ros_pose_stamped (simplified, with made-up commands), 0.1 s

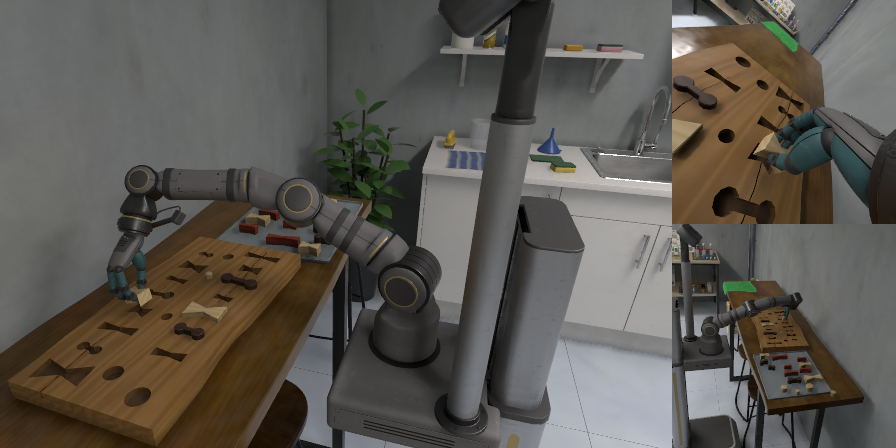R 576 151 79, -14 2 -99, 16 99 0, 11, tips 13 27 104, 20 51 105, 5 51 105. Base. Camera 1 746 580, 24 -87 -43, -96 -27 1
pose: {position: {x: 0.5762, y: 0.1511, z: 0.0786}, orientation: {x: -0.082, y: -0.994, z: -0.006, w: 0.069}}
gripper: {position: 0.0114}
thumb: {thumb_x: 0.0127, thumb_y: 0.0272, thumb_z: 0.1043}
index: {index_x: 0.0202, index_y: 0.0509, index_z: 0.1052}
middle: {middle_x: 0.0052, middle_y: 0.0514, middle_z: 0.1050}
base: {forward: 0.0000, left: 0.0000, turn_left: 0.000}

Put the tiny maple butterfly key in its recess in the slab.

pose: {position: {x: 0.5755, y: 0.1512, z: 0.0787}, orientation: {x: -0.082, y: -0.994, z: -0.006, w: 0.069}}
gripper: {position: 0.0000}
thumb: {thumb_x: 0.0146, thumb_y: 0.0425, thumb_z: 0.0992}
index: {index_x: 0.0190, index_y: 0.0433, index_z: 0.1027}
middle: {middle_x: 0.0047, middle_y: 0.0443, middle_z: 0.1022}
base: {forward: 0.0001, left: 0.0001, turn_left: 0.000}
